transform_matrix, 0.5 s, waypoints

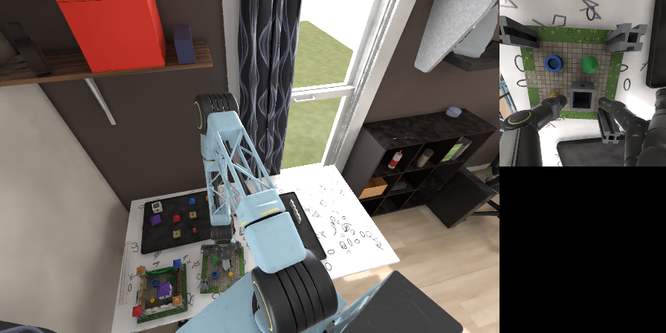R 419 -33 69, 0 0 -100, 83 -56 0, 56, tips 0 -41 176, 30 123 158, 0 39 178, -30 123 158. Base. Camera 4 154 1164, 55 -43 -72, -62 -79 0
matrix: 0.561 0.828 -0.005 0.419 0.828 -0.561 -0.002 -0.033 -0.004 -0.002 -1.000 0.069; gripper: 0.056; thumb: 0.000 -0.041 0.176; index: 0.030 0.123 0.158; middle: 0.000 0.039 0.178; ring: -0.030 0.123 0.158
base: 0.000 0.000 0.000

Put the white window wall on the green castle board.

matrix: 0.560 0.828 -0.006 0.419 0.828 -0.560 -0.002 -0.032 -0.005 -0.004 -1.000 0.111; index: 0.030 0.124 0.157; ring: -0.030 0.125 0.157
